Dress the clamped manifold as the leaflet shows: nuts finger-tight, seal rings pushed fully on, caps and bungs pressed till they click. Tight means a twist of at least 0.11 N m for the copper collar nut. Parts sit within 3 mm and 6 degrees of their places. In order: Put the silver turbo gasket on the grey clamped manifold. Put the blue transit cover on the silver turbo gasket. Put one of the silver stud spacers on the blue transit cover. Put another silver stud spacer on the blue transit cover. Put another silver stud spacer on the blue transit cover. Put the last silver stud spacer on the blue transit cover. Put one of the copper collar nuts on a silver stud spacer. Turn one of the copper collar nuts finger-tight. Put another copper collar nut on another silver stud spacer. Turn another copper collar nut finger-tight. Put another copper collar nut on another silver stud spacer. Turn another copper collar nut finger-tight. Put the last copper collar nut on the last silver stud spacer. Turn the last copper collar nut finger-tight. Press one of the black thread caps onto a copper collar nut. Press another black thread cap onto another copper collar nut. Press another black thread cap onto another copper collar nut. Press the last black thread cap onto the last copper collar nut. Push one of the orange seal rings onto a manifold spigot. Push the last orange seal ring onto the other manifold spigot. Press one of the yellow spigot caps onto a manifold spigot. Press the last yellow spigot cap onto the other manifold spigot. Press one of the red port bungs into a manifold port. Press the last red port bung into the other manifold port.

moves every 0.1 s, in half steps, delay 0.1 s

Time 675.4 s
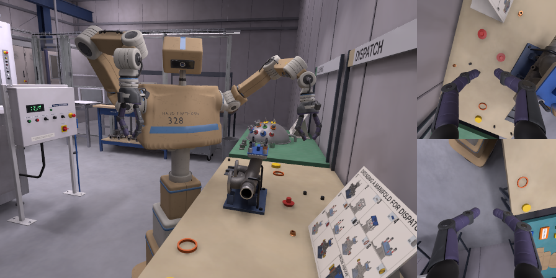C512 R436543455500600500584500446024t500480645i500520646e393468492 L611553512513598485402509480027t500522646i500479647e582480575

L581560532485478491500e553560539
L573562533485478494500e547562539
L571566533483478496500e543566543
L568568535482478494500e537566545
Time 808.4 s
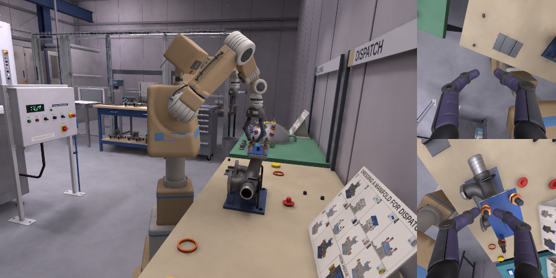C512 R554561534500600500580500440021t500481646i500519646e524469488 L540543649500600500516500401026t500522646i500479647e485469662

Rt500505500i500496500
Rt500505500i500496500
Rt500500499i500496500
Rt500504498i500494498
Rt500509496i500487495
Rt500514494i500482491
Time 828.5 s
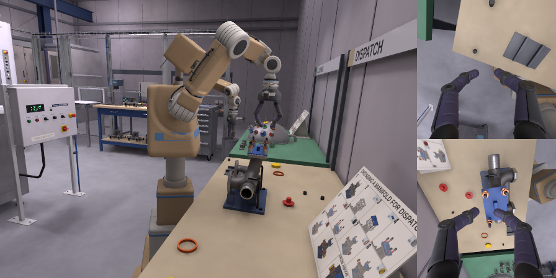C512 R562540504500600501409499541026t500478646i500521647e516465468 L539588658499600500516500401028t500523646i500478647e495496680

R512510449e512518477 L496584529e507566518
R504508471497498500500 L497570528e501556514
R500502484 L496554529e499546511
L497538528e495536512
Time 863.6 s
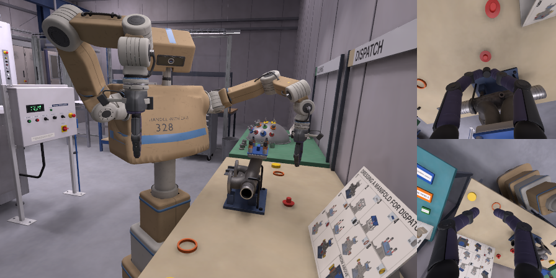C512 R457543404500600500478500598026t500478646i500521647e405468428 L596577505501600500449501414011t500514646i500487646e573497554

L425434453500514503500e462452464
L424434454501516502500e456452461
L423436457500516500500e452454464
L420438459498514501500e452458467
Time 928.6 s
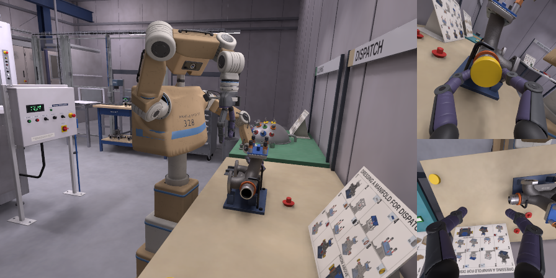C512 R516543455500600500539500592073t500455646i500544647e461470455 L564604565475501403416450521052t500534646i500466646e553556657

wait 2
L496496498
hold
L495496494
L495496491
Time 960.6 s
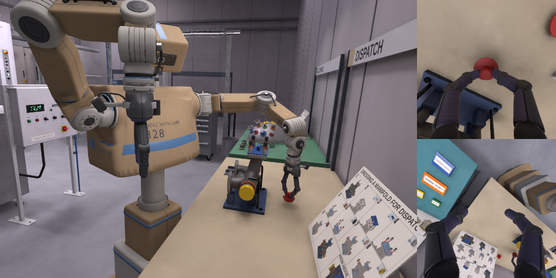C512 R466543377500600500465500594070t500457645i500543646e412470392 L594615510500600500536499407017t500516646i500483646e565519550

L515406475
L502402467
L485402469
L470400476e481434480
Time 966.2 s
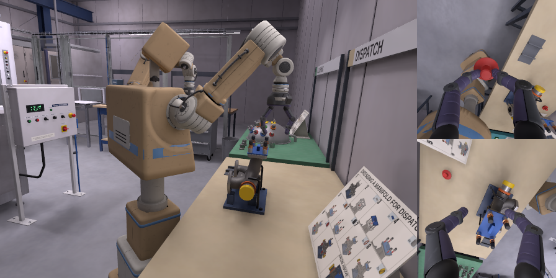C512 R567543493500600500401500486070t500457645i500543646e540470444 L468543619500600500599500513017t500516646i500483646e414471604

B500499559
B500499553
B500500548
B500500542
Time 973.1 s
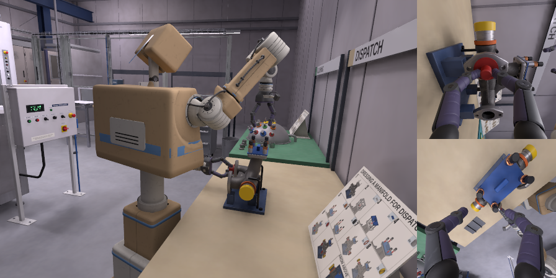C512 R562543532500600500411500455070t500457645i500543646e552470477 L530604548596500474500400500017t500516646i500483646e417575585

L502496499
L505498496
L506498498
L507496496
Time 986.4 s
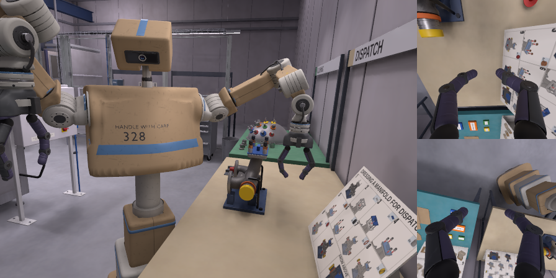C512 R412543368500600500507500600070t500457645i500543646e369471405 L576575452500600501597500477034t500526646i500475646e570490504

L568572545499462498500e532572526
L571568545499462498500e523562522
L575564550500462497500e517554517
L576556549500464497500e513552515
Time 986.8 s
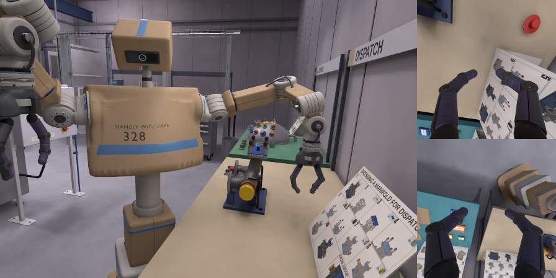C512 R412543368500600500507500600070t500457645i500543646e369470405 L592592462499600500600501505034t500526646i500475646e577505510

L581552552499466498500e510552510
L583544554499470498500e507544499
L580534551500474497500e504532486
L574524546500478497500e503532475
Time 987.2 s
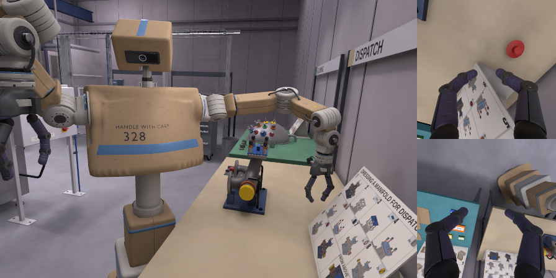C512 R412543368500600500507500600070t500457645i500543646e369471405 L609604473499600500595501530034t500526646i500475646e579515513

L562514537499484498500
L548508530499488498500
L530504517
L515502509500498497500
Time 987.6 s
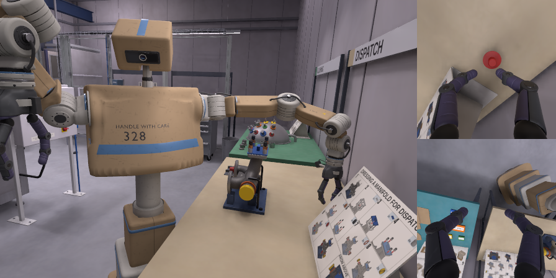C512 R412543368500600500507500600070t500457645i500543646e369470405 L624609482499600500590501543034t500526646i500475646e580521508

L505500503500498497500
hold
hold
hold
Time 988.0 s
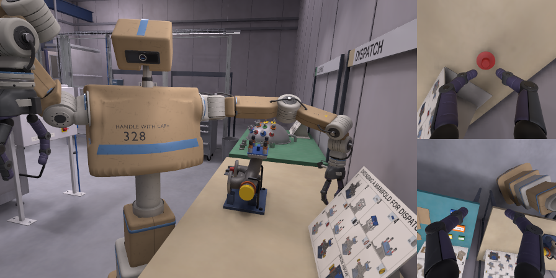C512 R412543368500600500507500600070t500457645i500543646e369470405 L626610483500600500590500544034t500526646i500475646e580522506

hold
hold
L494494499
L492494499
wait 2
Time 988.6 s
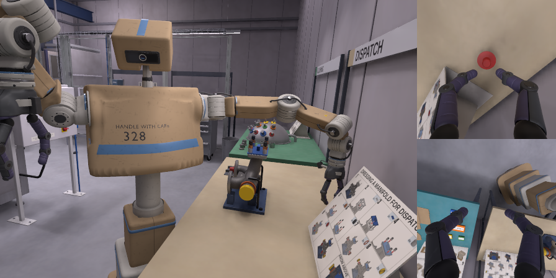C512 R412543368500600500507500600070t500457645i500543646e369470405 L626610483500600500590500544034t500526646i500475646e580522506

L497500503
L497508503
L496518501
L496528501
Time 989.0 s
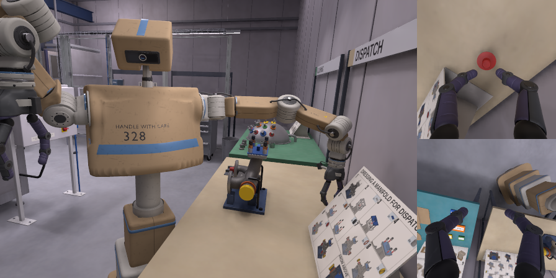C512 R412543368500600500507500600070t500457645i500543646e369470405 L626612483500600500590500544034t500526646i500475646e580522506

L497534503
L495534504
L495528504
L497522503t500496500i500504500
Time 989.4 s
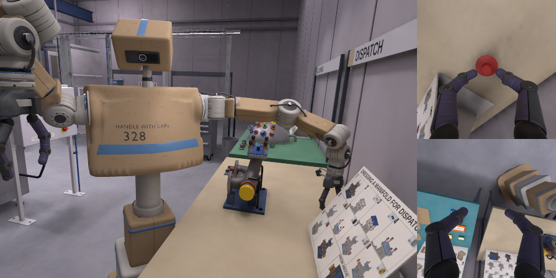C512 R412543368500600500507500600070t500457645i500543646e369470405 L626620483500600501590500544034t500526646i500475646e579527505

L498514501
L496506501t500496500i500504500
L496500501t500496500i500504500
Lt500496500i500504500
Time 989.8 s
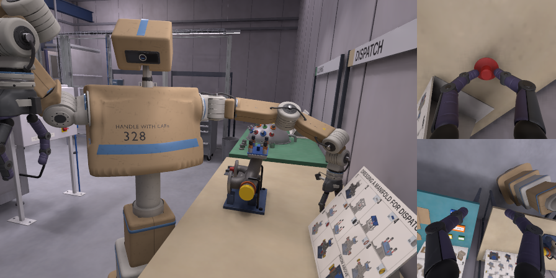C512 R412543368500600500507500600070t500457645i500543646e369470405 L626623483500600500590500544026t500521646i500479646e579529504

Lt500496500i500504500
Lt500496500i500504500
Lt500496500i500504500
Lt500498500i500504499
Lt500495498i500510496
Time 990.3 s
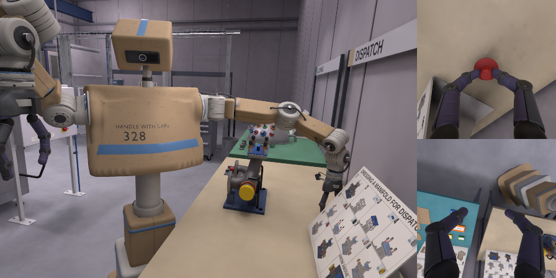C512 R412543368500600500507500600070t500457645i500543646e369470405 L626623483500600500590500544019t500517646i500482647e579530504

Lt500491496i500516494
Lt500490496i500515494
Lt500489496i500516494
hold
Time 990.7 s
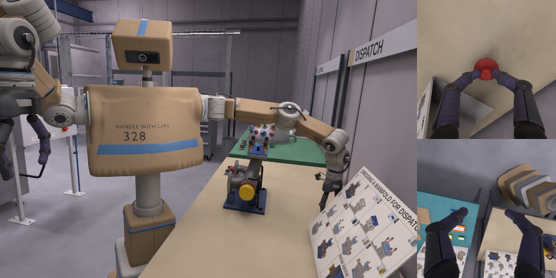C512 R412543368500600500507500600070t500457645i500543646e369470405 L626623483500600500590500544016t500516646i500484646e579530504

hold
L500492503
L501486504
L500474503
L493464501
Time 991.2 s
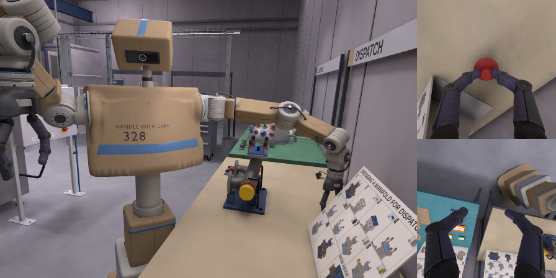C512 R412543368500600500507500600070t500457645i500543646e369470405 L627622483500600500590500544016t500516646i500484646e579529503

L471456487500504500500
L449454472500510500500
L429456460500516500500
L415456450500522500500
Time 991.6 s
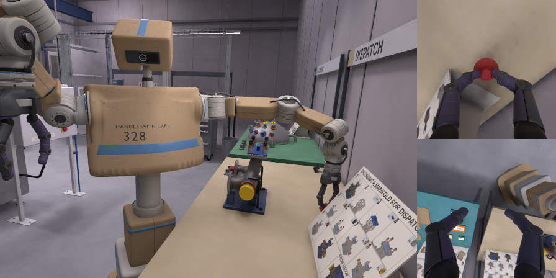C512 R412543368500600500507500600070t500457645i500543646e369470405 L620613479501600500592499540016t500516646i500484646e580523509

L410452447501526502500
L414448452500528503500
L418440453500532503500e496466485
L421434454500534503500e494456477
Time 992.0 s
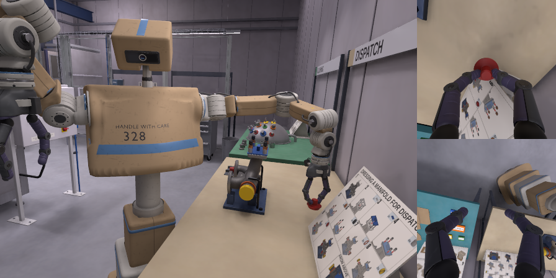C512 R412543368500600500507500600070t500457645i500543646e369470405 L602603468501600500598499520016t500516646i500484646e580518514

L421428454501536502500e490448469
L425426458501534502500e486444465
L429422460501536504500e481434464
L431418460501536504500e474426462
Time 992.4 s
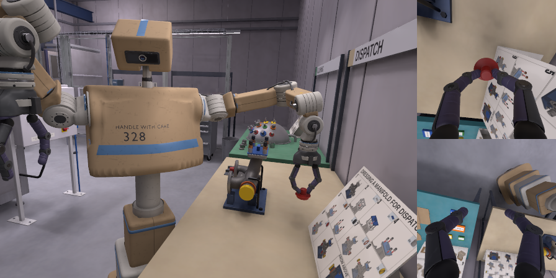C512 R412543368500600500507500600070t500457645i500543646e369471405 L586588458501600500600499494016t500516646i500484646e578508510

L431414460501536502500e466422461
L434414464501534502500e461428462
L438412465501534502500e457428466
L441410466500532503500e451428465
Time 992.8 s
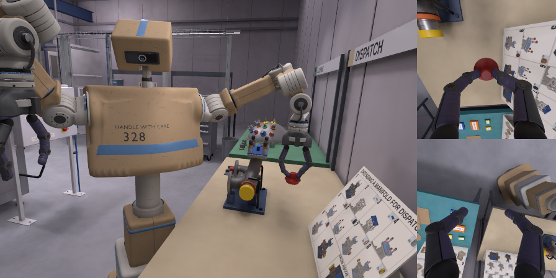C512 R412543368500600500507500600070t500457645i500543646e369471405 L572570450501600500595499468016t500516646i500484646e571492504

L442410467500528503500e443430469
L445410468501526502500e436434469
L453422474501520502500e445450470
L462436479500514503500
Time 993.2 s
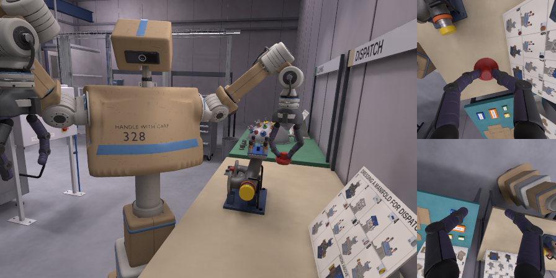C512 R412543368500600500507500600070t500457645i500543646e369471405 L561551442501600500586499449016t500516646i500484646e559477498

L474456487498508501500
L485476494500504500500
L493488498
hold
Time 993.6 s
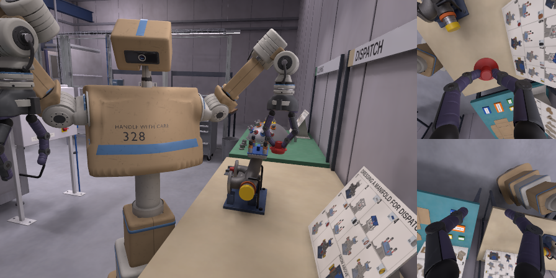C512 R412543368500600500507500600070t500457645i500543646e369470405 L556543439500600500583500444016t500516646i500484646e553471495

hold
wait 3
L501500504
hold
hold
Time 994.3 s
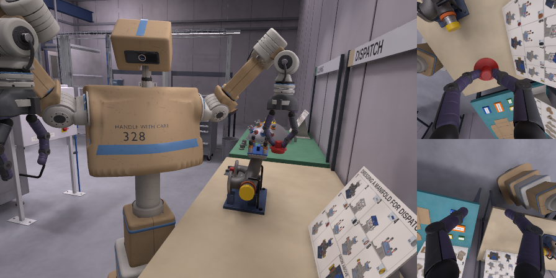C512 R411543368500600500507500600070t500457645i500543646e369470405 L556543439500600500583500445016t500516646i500484646e553471495

hold
B500500501
B498498507
B495495515
B492493524
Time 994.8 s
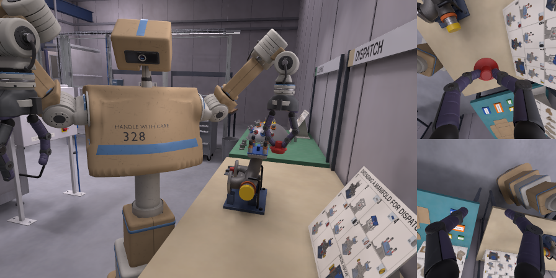C512 R413543368500600500505500600070t500457645i500543646e369470404 L556543441500600500584500446016t500516646i500484646e552471496

B490490533
B488488540
B486486548
B483483556
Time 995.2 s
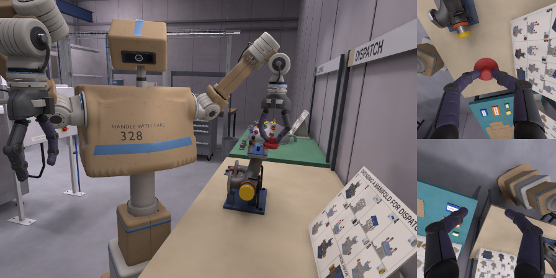C512 R419543368500600500494500600070t500457645i500543646e372470400 L554543456500600500589500455016t500516646i500484646e546471509

B481482562
B480480567
B479478572
B478477576
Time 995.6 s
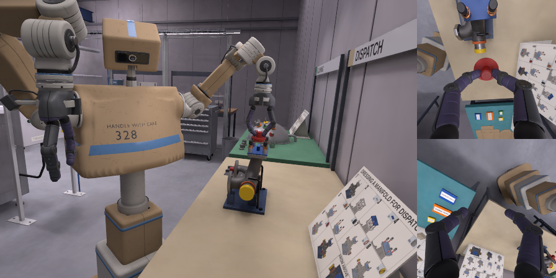C512 R432543369500600500475500597070t500457645i500543646e378470392 L547543482500600500596500473016t500516646i500484646e529471530

B477476579
B477475580
B476475581
B476475582
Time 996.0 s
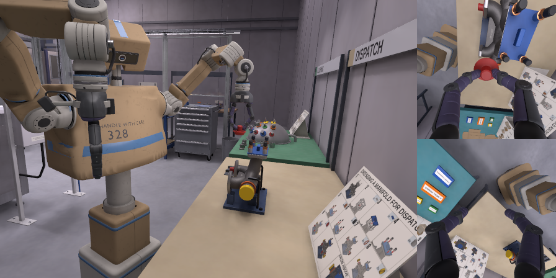C512 R446543374500600500453500588070t500457645i500543646e389470383 L531543510500600500600500497016t500516646i500484646e503471553

B476475582
B477476579
B478477576
B479478572
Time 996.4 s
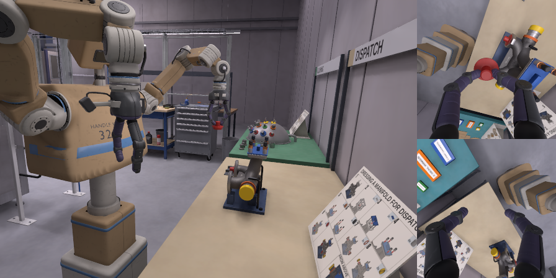C512 R459543382500600500433500574070t500457645i500543646e402470377 L509543535500600500598500521016t500516646i500484646e471471570

B479479569
B481480564
B483482558
B485486549
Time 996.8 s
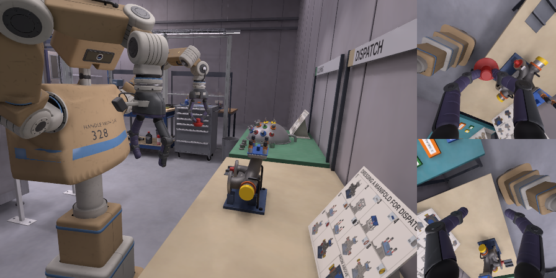C512 R468543391500600500419500559070t500457645i500543646e414470375 L486543551500600500592500540016t500516646i500484646e441471578

B487488542
B490490535
B492492527
Li500515495 B494494518
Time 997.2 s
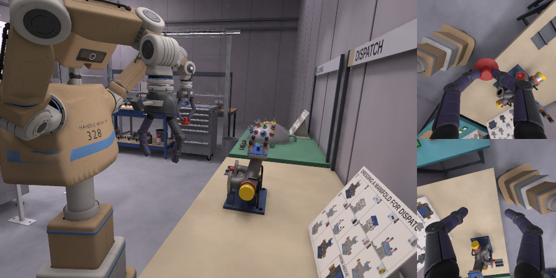C512 R473543397500600500413500549070t500457645i500543646e422471375 L471543558500600500586500551016t500516646i500484646e421471579

B497497509
hold
hold
hold
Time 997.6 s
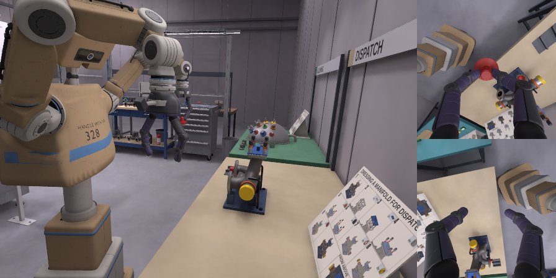C512 R474543398500600500412500547070t500457645i500543646e423471375 L468543559500600500585500553016t500516646i500483646e416471579

hold
hold
L503496497500502497500
L511498494499504496500
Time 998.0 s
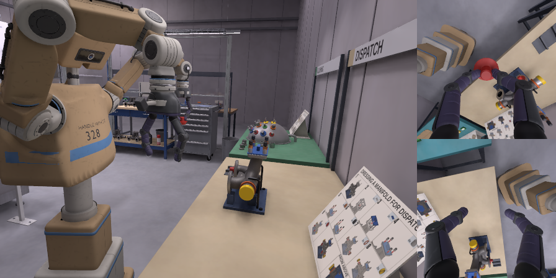C512 R474543398500600500412500547070t500457645i500543646e423470374 L468543559500600500585500553016t500516646i500483646e416471579

L524506488497508490500
L537518482496514483500
L548532476497522474500
L553542470495530465500
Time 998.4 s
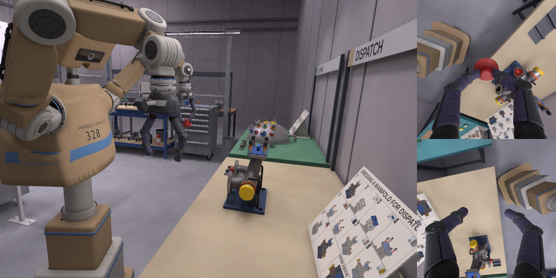C512 R474543398500600500412500547070t500457645i500543646e423471374 L475546556510600498589492546016t500516646i500483646e418473580

L556552464496536457500e511550551
L554554461498538450500e512558552
L548554461501538445500e508556545
L540556460504538445500e513564541
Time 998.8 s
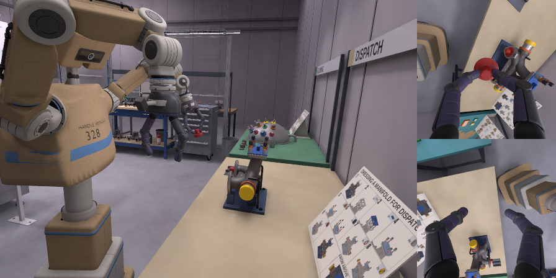C512 R474543398500600500412500547070t500457645i500543646e423470374 L489558548539592490591464522016t500516646i500483647e420482589

L535556458508538444500e522576536
L533556458512534441500e526578528
L529558456513532440500e527590524
L524558454514530442500e526614525
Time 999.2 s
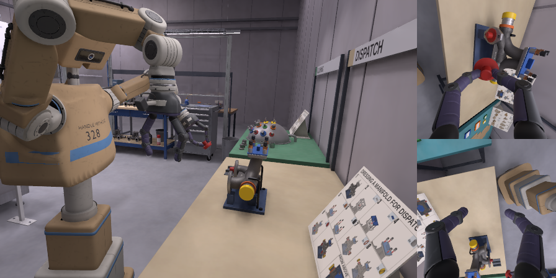C512 R474543398500600500412500547070t500457645i500543646e423471374 L498570539568571482571430495016t500516646i500483647e424496596

L516552463515522449500e516616523
L510544468514516457500e507614518
Re504500505 L507538471512512461500e500622510
L507538471514510463500e501632494
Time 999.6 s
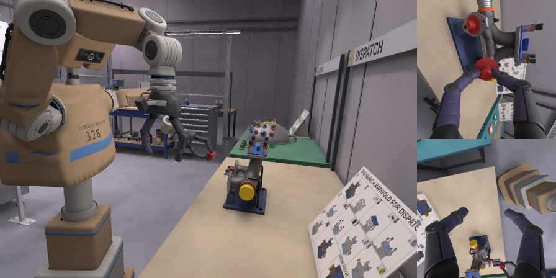C512 R474543398500600500412500547070t500457645i500543646e423471374 L502581530585547476542412477016t500516646i500483647e429518599

L507540474515508462500e508634472
L506542472515508462500e509630454
L505550468515508459500e506626438
L501558458517506455500e506624415
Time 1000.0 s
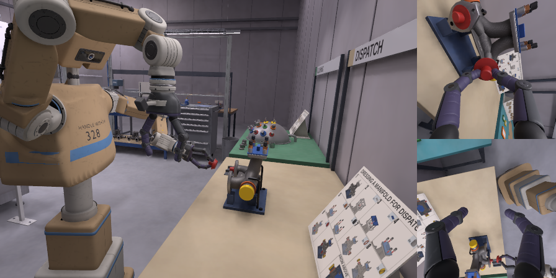C512 R474543398500600500412500547070t500457645i500543646e423471374 L504589524593528475518408465016t500516646i500483647e430545595

L495564450519504454500e494624407
L489552455516502463500e481602420
L486538465511500476500e481572438
L487524475506500485500e483546457
